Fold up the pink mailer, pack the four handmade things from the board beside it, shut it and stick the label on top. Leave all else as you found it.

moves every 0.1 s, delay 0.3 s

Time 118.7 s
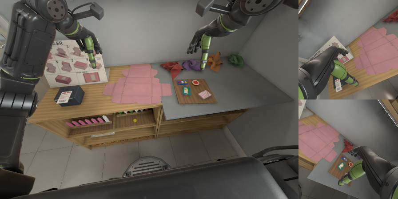C552 R546552344499600500487500599096t515488623i521606624m504606625r487607622l472604602e603493266 L442557354500600499513500401096t515512623i523394624m506394625r490459570l478462566e399558295 E492552

Ri501500500m501500500r500482501l500495503
Ri502500500r501452490l503467506 Ll500500498
Ri502500500m502500500r502438461l507440489
Rr502458450l507444460
Rr501484463l502472455
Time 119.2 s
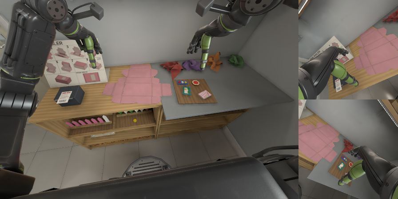C552 R546552344499600500487500599096t515488623i521606624m504606625r487601622l472603603e603493266 L442557354500600499513499401096t515512623i523394624m506394625r490460566l479461561e399558295 E492552

Rr501498481
Rl500502491
Rr500500495l501500496
R501499499
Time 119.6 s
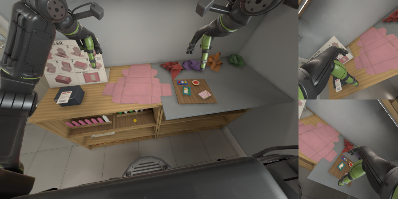C552 R546552344499600500487500599096t515488623i523606624m506606625r490541575l479538571e603493266 L442557354500600499513499401096t515512623i523394624m506394625r490460566l479461560e399558295 E492552

R503498500501500500500
R507496502502500501500
R512495504503500502500
R517495506504501502500
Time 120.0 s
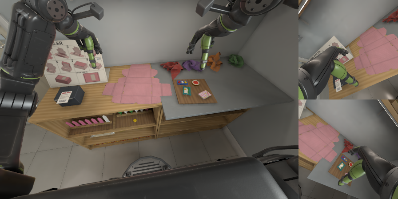C552 R546552344499600500487500599096t515488623i523606624m506606625r490540566l479539561e603494266 L442557354500600499513499401096t515512623i523394624m506394625r490460566l479461560e399558295 E492552

R520495508505501502500e517516496
R523495509506501503500e520521496
R527496510507501503500e522525493
R531498510507501503500e522528493
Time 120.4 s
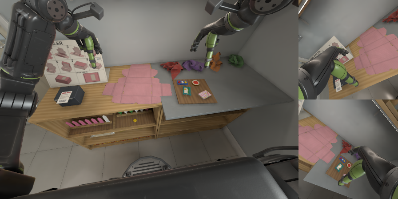C552 R551550346497600504488496599096t515488623i523606624m506606625r490540566l479539560e608497264 L442557354500600499513499401096t515512623i523394624m506394625r490460566l479461560e399558295 E492552

R532501510507501503500e522532493
R533504511508502503500e522537494
R533508511508502503500e520540495
R532512511507501503500e518544496
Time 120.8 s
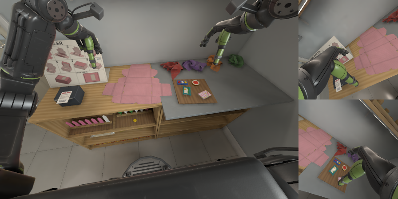C552 R562549351492599514489486598096t515488623i523606624m506606625r490540566l479539560e617508261 L442557354500600499513499401096t515512623i523394624m506394625r490460566l479461560e399558295 E492552

R530516511507501502500e515548499
R527521512507501502500
R522525513507501502500
R516528513506501502500
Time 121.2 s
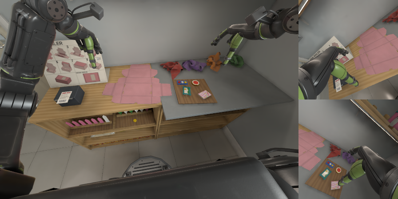C552 R577553357488596525492474596096t515488623i523606624m506606625r490540566l479539560e626526258 L442557354500600499513500401096t515512623i523394624m506394625r490460566l479461560e399558295 E492552

R509531513506500502500e498556507
R504535515505500501500e493559510
R498540518503501501500e487557515
R492545519501501499500e482552518
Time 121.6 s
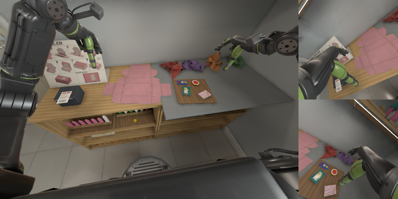C552 R587564364485593534495464593096t515488623i523606624m506606625r490540566l479539560e630549259 L442557354500600499513500401096t515512623i523394624m506394625r490460566l479461560e399558295 E492552

R484548521500501498500e478549519
R475547521500500497500e473544523
R465544521499499495500e469540525
R457537520500498494500e467533527
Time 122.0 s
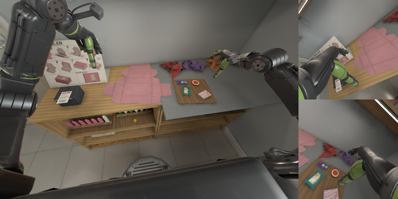C552 R587582372484591539496460592096t515488623i523606624m506606625r490540566l479539560e624574265 L442557354500600499513500401096t515512623i523394624m506394625r490460566l479461560e399558295 E492552

R451529518501496494500e466528526
R449522516502495494500
R447516514502495494500
R448510511503495493500
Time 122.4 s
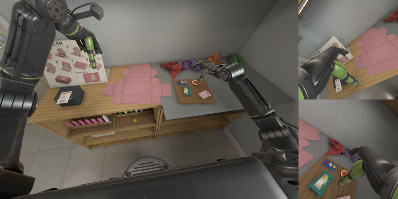C552 R573602382489592537491462592096t515488623i523606624m506606625r490540566l479539560e612591276 L442557354500600499513500401096t515512623i523394624m506394625r490460566l479461560e399558294 E492552

R451504508504495494500
R455501506504495495500
R461499505503495495500
R468497503503496495500
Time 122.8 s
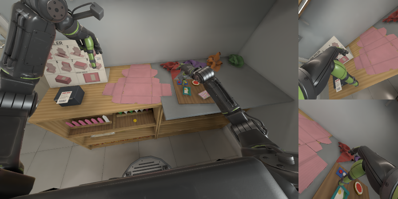C552 R551610388495592539481461590096t515488623i523606624m506606625r490540566l479539560e597600287 L442557354500600499513499401096t515512623i523394624m506394625r490460566l479461560e399558294 E492552

R474496502503497497500
R482497500502498498500e491499507
R490498500
R497498499501500500500
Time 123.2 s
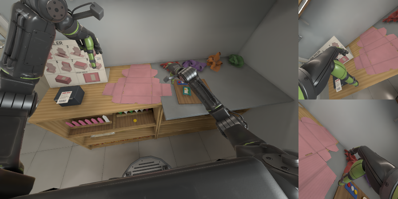C552 R532610392500590544470458586096t515488623i523606624m506606625r490540566l479539560e584602294 L442557354500600499513499401096t515512623i523394624m506394625r490460566l479461560e399558294 E492552

hold
hold
hold
hold
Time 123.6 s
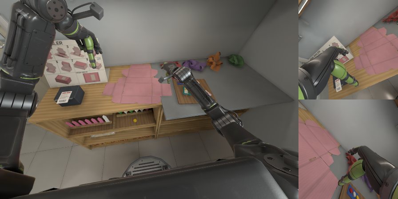C552 R529610392501589545469457585096t515488623i523606624m506606625r490540566l479539560e583602295 L442557354500600499513499401096t515512623i523394624m506394625r490460566l479461560e399558294 E492552

hold
hold
R500498498
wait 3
R500501501t500504501i500495501m500498500 L497514511504504501500t500495501i500506501m500505500e491504493
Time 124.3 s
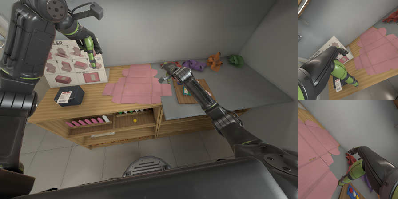C552 R529609392500589545469457585096t515488623i523606624m506606625r490540566l479539560e583602295 L442557354500600499513499401096t515512623i523394624m506394625r490460566l479461560e399558294 E492552

R500504503t500514504i500490503m500493501r500500498l500500498 L494529523508508502500t500489501i500512501m500511500e484513486
R499505504t500504501i500493501m500495500r501500500l500500499 L491537527509510502500t500492501i501507501m500512500
R500504504t500505500m500491500r500500501 L491536527509510502500t500490500i501509500m500512500
R501504503t500501499m500496500r500500501 L490536528509509502500t500496500i500501500m501500500
R501503503t500508499i501493499m500491499 L490535527510509502500t500488501i499506500m500503500r500500498l500499498
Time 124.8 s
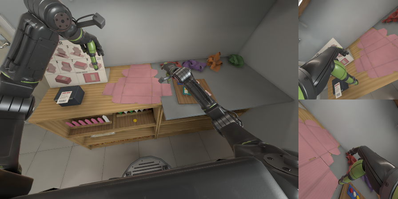C552 R529611393500589545469457585090t515496625i523599626m506602626r490540565l478539559e583602295 L440565361498600507505507400087t515504624i523404626m506402625r490460566l479461560e394563290 E492552

R500503503t500507501i500497500m500496500r500500499 L490535527510510502500t500495500i500504500m500505500r500499500l500500499
R500503503t500520501i500490501m500489500r500500497l501501498 L491534526510510502500t500489500i500511500m500512500r500500501
R500504503t500504500i500496500m500495500r500500501l500500501 L491535527510510502500t500491500i500511500m500512500r500500501l501500501
R500504503t500505499i500491499m500491500r500500501l500500501 L491536528510510502500t500490500i500511500m500512500
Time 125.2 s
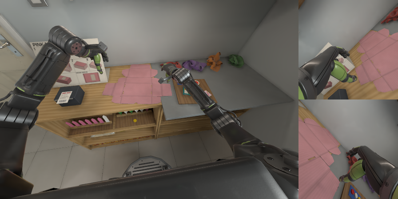C552 R529613394500589545469457585081t515499625i523595626m506595625r490540566l478539559e582602295 L437579373497598518492518402075t515497625i523408626m507407625r490460566l478461560e393571287 E492552

R500504504t500503499i500493499 L492536528510509502500t500491500i500511500m500512500
R500504504t500508500i500489500m500490500 L493535528510509502500t500491500i500512500m500512500
R500503503t500502500i500498500m500498500 L493533527509509502500t500490500i500513500m500512500
R501504503t501514498i500492499m500492498r500501498l501500498 L493530524508508502500t500489500i500512500m500511500
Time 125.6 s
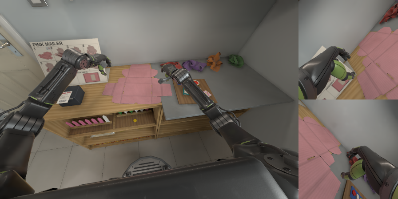C552 R529615396500589545469457585061t515510625i523586626m506586625r490540566l478539559e581603296 L433595386498595532477531408049t515485625i523421626m506421625r490460566l479461560e393579283 E492552

R501504503t500508500i500495500m500495500r500501500l501500500 L496524517t500489500i500507500m500506500
R501504503t500510500i500490500m500490500r500500501 L498518510t500495500i500504500m500504500
R500503503t499501500i500493500m500492500l500500501 L500514507501500500500t500495499i500504499m500503499
R500503503t500510498i500494499m500495499r500500499l500500499 L500515506t500498500i500501500m500501500
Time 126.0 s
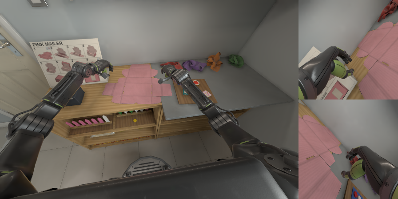C552 R529618398500589545469457585045t515518625i523577625m506578625r490540565l479539559e580603296 L430609398501590543464541416022t515473625i524436626m506437626r490460566l479461560e398583285 E492552

R500504504t500503500i500496500m500497500r499500500l500500501 L501515506
R500503503i500497501m500497501r499500500l500500501 L501514506i500499500
R500501501t500501501i500497501m500497501r500500501l500500501 L501507503
Rt500503500i500495500m500496500 L500501500
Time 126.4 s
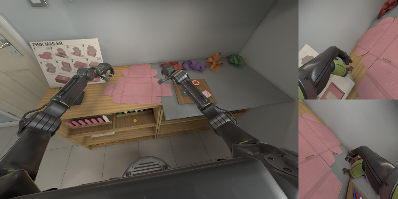C552 R529620400500589545469457585025t515527624i523567625m506567625r490540566l479539559e579603296 L430617402501589545463542417010t515466624i524442625m506441625r490460566l479461560e402585287 E492552

R500499499t500504500i500495500m500495500
Rt501510497i499494498m500495498r500500499l500500499
Rt502524491i498487495m500489495r500500497l501500497
Rt500503499i500497499m500498499r500500499l501500500
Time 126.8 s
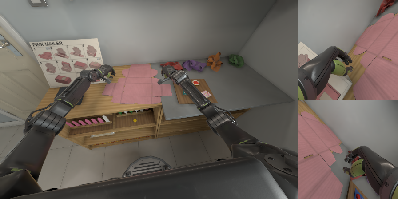C552 R529621401500589545469457585016t515532624i524562626m506563625r490540566l479539560e578603297 L430621404501589545463542417010t515466625i524441625m506441626r490460566l479461560e405585289 E492552

Rt500506498i500496499m500496499r500500498l500500499 L501498498
Rt499489504i501505502m500505503r500500502l500500501 L501497498
Rl500500501
hold
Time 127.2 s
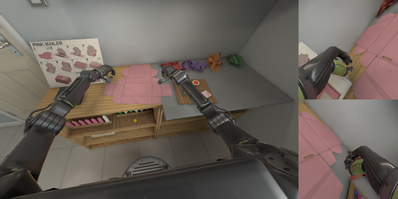C552 R529621401500589545469457585000t516545620i523555623m506555622r490540564l479539558e578603297 L430621404501589545463542417010t515466625i524441625m506441626r490460566l479461560e405585289 E492552

Rm500501501
hold
R501504500 L501505499
R501513501 L502517500e506503501
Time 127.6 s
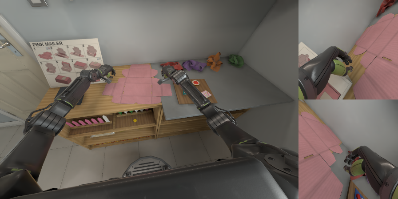C552 R529621401500589545469457585010t515535624i524559625m506560625r490540566l479539560e578603297 L430621404501589545463542417010t515466625i524441625m506441626r490460566l479461560e405585289 E492552

R501519501 L502523500e508505503
R501518500 L500520499e507505502
R501513498 L500513493
R500509495500499500500 L500505484501499500500
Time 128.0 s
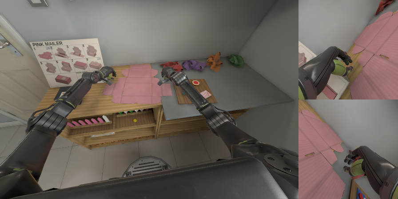C552 R529625402500589545469457585010t515534624i524559625m506560626r490540566l479539560e578603296 L430626404501589545463542417010t515466625i524441625m506441626r490460566l479461560e406586289 E492552

R500506491 L501503476500498500500t500503500
R500504487500499499500 L502502471499497500500t501505501
R501503483500498499500t501494502 L502502469499497500500t501506501
R502502480499497500500t502493502 L501503468500496500500t501507501
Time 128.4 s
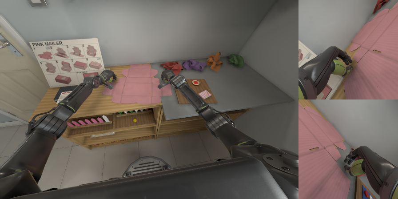C552 R529630401500589545468457584007t514538623i524559625m506560626r490540566l479539560e577605295 L430630401500589546464543417006t515461624i524441625m506441626r490460566l479461560e405589287 E492552

R502502478499496500500t502491503 L501503469500496500500t501508502
R502502478499496500500t502490503 L502503469499496500500t501509502
R501502479499496500500 L502503469499496500500t501510502
R501503478499496500500t501489502 L501503469499496500500t501510502
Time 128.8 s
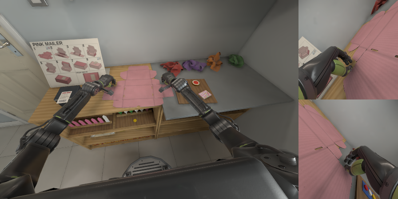C552 R530630394499589546465457583005t514539623i524559625m506560626r490540566l479539560e581607291 L431630388498589546468543416006t515461623i524441625m506441626r490460566l479461560e399596276 E492552

R501503478499495500500t502489502 L501502469499496500500t501511503
R501503478499495500500t502488502 L501502468499496500500
R501503478499496500500 L501502468499497500500t502511503
R502504478499496500500t502488503 L502503469499497501500t502511502
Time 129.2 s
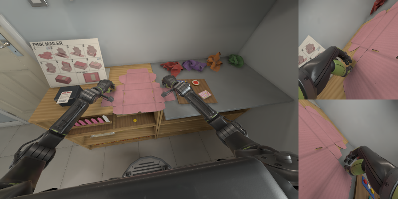C552 R530630384495589546459457580007t515537624i524559625m506560626r490540566l479539560e589608284 L432630374496589546474543414008t515463623i524441625m506441626r490460566l479461560e395604262 E492552

R502504483499497499500 L501503476499497501500
L501503488499498500500
Rt501488502 Lt501511502
R500505498499500500500
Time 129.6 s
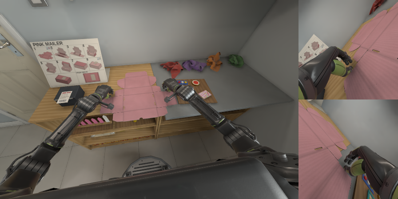C552 R530630377493589545455456578009t515536624i524559625m506560626r490540566l479539560e594607281 L432630363493589546477543413009t515465624i524441625m506441626r490460566l479461560e394607255 E492552

L500504498
Rt502488502
R500498501499498500500t502487502i500501500m500501500 L501496499499499500500t501514502i500497500m500497500
R499486508500496500500t502486502 L503481501499497499500
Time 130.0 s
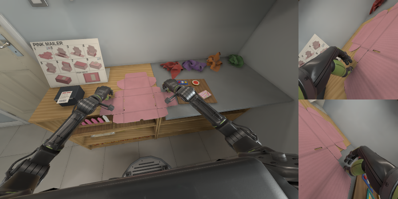C552 R530629376493589546455456578009t515535624i524559625m506560626r490540566l479539560e595607279 L432630362493589545478543412010t515466624i524441625m506441626r490460566l479461560e393607253 E492552

R498481510501492501500t501486502i500503500m500503500 L510472495499493497500t501522500i500488500m500488500
R498485506502487502500t499499500 L520472480499489495500t500508499i500489500m500489500
R499493500503483502500t499504499i500504500m500504500 L527479469500488494500t499501499i500490500m500490500
R499494499504482503500t499507498i500503500 L529484465502488494500t499499499i500492500m500492500
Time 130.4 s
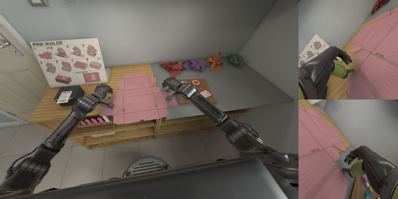C552 R529626378490589545451456576022t517524626i524560625m506561626r490540566l479539560e596605281 L434625362493590544481542411026t516478626i524438625m506438626r490460566l479461560e394607254 E492552

R498495500503484503500t499502499i500505500m500505500e518464514 L526491469502490496500t499499500
R499496501502487502500e514464515 L523497476502493497500
R501498501502490502500 L520500481503496498500
R501498501502491502500t500498500i500503500m500503500 L519500481503497499500e514510490
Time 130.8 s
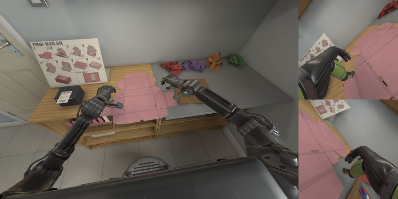C552 R528623379477586545436452560023t516527625i524565625m506565626r490540566l479539560e603594286 L445617349493590544500544410045t515484625i524424625m506424626r490460566l479461560e402614252 E492552

R500497501502490501500t500497500 L522500477503496498500e517511488
R498496501502487502500 L525501474504495498500e523513484
R497496500503484503500t500496500i500503500m500503500 L528502471505495498500e527514480
R497495501504483503500i500503500 L531503468506495498500e529514476
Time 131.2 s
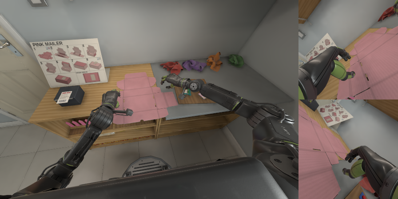C552 R528623380468584543429448548029t515525625i524569625m506569626r490540566l479539560e607582291 L454617340493588547508547412047t515484625i524423625m506422626r490460566l479461560e410620247 E492552

R497495501504483502500t500495500i500505500m500505500 L530505465508496499500e523510469
R497495501504483502500t500497500 L526509464511499502500e510504462
R497495502503482503500t500495500i500505500m500505500 L523513462513501504500e500499458
R497496502503482502500i500503500 L523516460514502504500e497497460
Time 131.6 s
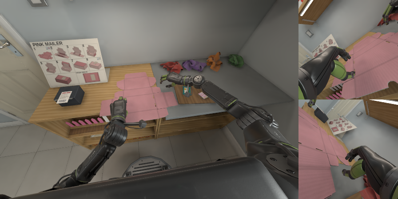C552 R527621381455581538422444528036t515521625i524572625m506572626r490540566l479539560e602589292 L467618328492584553516554417047t515484625i524423625m506422626r490460566l479461560e421626238 E492552

R497496503504483502500t500495500i500504500m500504500 L520515466515502504500m500501500e494496469
R498496503503483502500i500503500 L513514477516503503500
R497496501502486502500 L505513488516503502500t500499500i500501500
R497498500501493501500 L500512496517503502500m500501500
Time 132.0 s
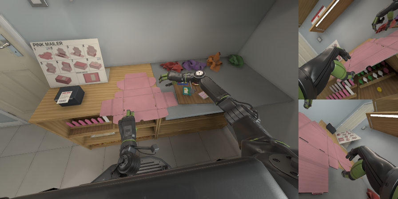C552 R526620382443577528420440503047t515516625i524578625m506578626r490540566l479539560e593591298 L477623312489571569512570430047t515484625i524423625m506422626r490460566l479461560e423626221 E492552

L498511500517503501500t500496499m500502499
L498511501517503501500t500498500i500502500m500501500
L498510505515502501500t500499500
L497509512510502501500i500501500
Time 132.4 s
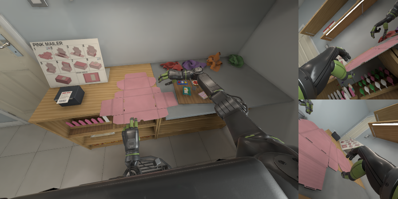C552 R525619382437575521423438489051t515513625i524580625m506580626r490540566l479539560e584588306 L480628308490551585507586449045t515483625i524423625m506424626r490460566l479461560e418624217 E492552

L496507518506501500500
L496506522504500500500
L498504519
L499501509501500500500
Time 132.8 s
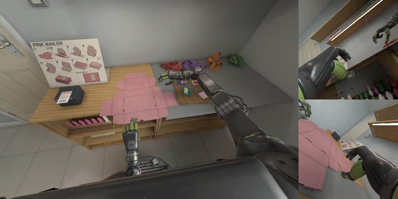C552 R525619382437575521422438489052t515513625i524580625m506580626r490540566l479539560e584588306 L479632312493534594504594466042t515481625i524425625m506424626r490460566l479461560e416624223 E492552

hold
hold
Lt500495500i500505500m500505500
hold
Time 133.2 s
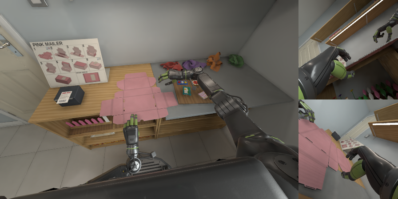C552 R525619382437575521422438489052t515513625i524580625m506580626r490540566l479539560e584588306 L478634318493531595504595470042t515481625i524425625m506424626r490460566l479461560e417625228 E492552

Lt500494500i500505500m500506500
Lt500496499m500502499
Lt501489497i500506499m500506498r500500498l500500498
Lt500497499i500502499m500502499r500500499l500500499
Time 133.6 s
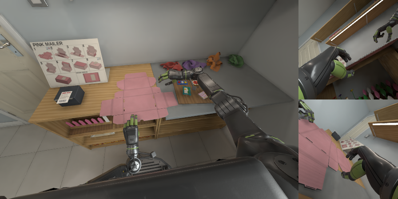C552 R525619382437575521422438489052t515513625i524580625m506580626r490540566l479539560e584588306 L478634318493531595504595469034t515477625i524429625m506429626r490460566l479461560e417625228 E492552

Lt500493498i500504499m500504499r500500498l500500499
Lt499501501i500503500m500503501r500500501l500500501
Li500502501
Lt500501502i500502501m500503501
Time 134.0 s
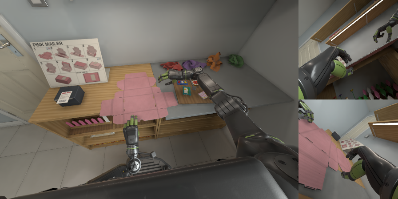C552 R525619382437575521422438489052t515513625i524580625m506580626r490540566l479539560e584588306 L478634318492531595504595469022t516470623i524434625m506433624r490460565l479461558e417625228 E492552

Lt500498501i500503501m500503501
Lt501495499i500503499m500503499
Lt501485495i499508497m500508497r500500497l500500498
Lt500499500i500501500m500501500r500500501l501500500
